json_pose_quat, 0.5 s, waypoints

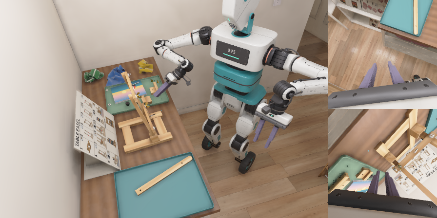R 482 -292 124, 69 -39 -62, 72 26 64, 20. L 490 381 208, 26 -1 -97, -4 -100 0, 42. Base. Camera 1194 553 1042, -48 -54 -69, -69 72 -9
{"right": {"position": [0.482, -0.292, 0.124], "rotation": [0.428, 0.601, 0.668, 0.095], "gripper": 0.020}, "left": {"position": [0.490, 0.381, 0.208], "rotation": [0.002, 0.991, -0.021, 0.131], "gripper": 0.042}, "base": [0.000, 0.000, 0.000]}

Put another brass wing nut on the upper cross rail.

{"right": {"position": [0.425, -0.339, 0.112], "rotation": [0.277, 0.700, 0.654, 0.077], "gripper": 0.010}, "left": {"position": [0.490, 0.380, 0.207], "rotation": [0.001, 0.991, -0.021, 0.131]}}
